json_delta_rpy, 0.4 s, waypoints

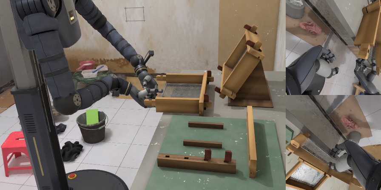R 455 -17 836, 98 2 18, 18 -3 -98, 22, tips 15 29 124, 24 66 126, 6 65 125, -10 41 62, -22 39 56. L 394 163 779, -12 -98 -17, -70 -4 71, 24, tips 15 -28 124, 21 -67 125, 4 -67 125, -13 -67 122, -28 -69 109. Camera 472 -1287 1413, -7 91 -41, 100 4 -8

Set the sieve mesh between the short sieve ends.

{"right": {"position": {"x": -2.2, "y": -0.1, "z": -0.2}, "thumb": {"thumb_x": 0.0, "thumb_y": -0.2, "thumb_z": 0.0}, "index": {"index_x": -0.6, "index_y": -1.0, "index_z": 0.0}, "middle": {"middle_x": -0.7, "middle_y": 0.6, "middle_z": 0.0}, "ring": {"ring_x": 0.0, "ring_y": 0.0, "ring_z": 3.5}, "little": {"little_x": 0.0, "little_y": 0.0, "little_z": 2.8}}, "left": {"position": {"x": 3.6, "y": 3.6, "z": 2.7}, "rotation": {"roll": 0.5, "pitch": -0.8, "yaw": -1.0}, "thumb": {"thumb_x": -0.1, "thumb_y": 0.5, "thumb_z": 0.0}, "index": {"index_x": 0.0, "index_y": 0.1, "index_z": 0.0}, "middle": {"middle_x": 0.0, "middle_y": 0.1, "middle_z": 0.0}, "ring": {"ring_x": 0.0, "ring_y": -0.4, "ring_z": 0.0}, "little": {"little_x": -0.1, "little_y": -0.2, "little_z": 0.0}}}
